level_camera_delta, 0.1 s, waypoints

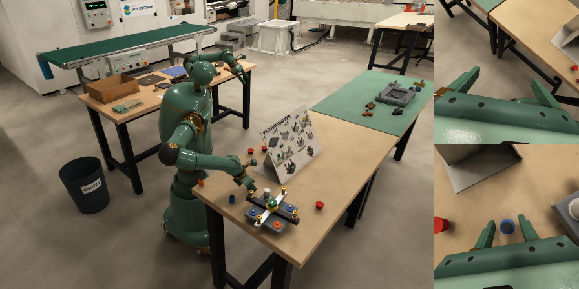R 125 923 1029, 44 86 27, 53 -1 -85, 50. L 168 676 1855, 60 79 -15, -25 0 -97, 110. Base. Camera 953, -2 55 84, 100 5 0

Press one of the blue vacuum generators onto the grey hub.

R500501500501501500500 L500499500500501499500 B500500500
